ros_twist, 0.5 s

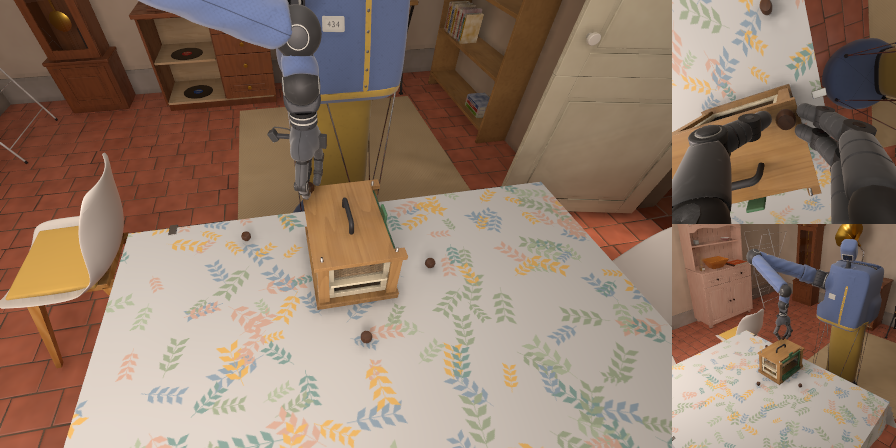R 601 -184 200, -1 0 -100, -94 35 1, 32, tips 0 -28 176, 15 26 178, -15 26 178. Base. Camera 1288 -224 785, -67 11 -73, 16 99 0

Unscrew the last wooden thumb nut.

twist: {linear: {x: -0.002, y: -0.002, z: -0.001}, angular: {x: -0.01, y: 0.00, z: -1.79}}
gripper: {position: 0.032}
thumb: {thumb_x: 0.000, thumb_y: 0.000, thumb_z: 0.000}
index: {index_x: 0.000, index_y: 0.000, index_z: 0.000}
middle: {middle_x: 0.000, middle_y: 0.000, middle_z: 0.000}
cmd_vel: {linear: {x: 0.000, y: 0.000}, angular: {z: 0.000}}
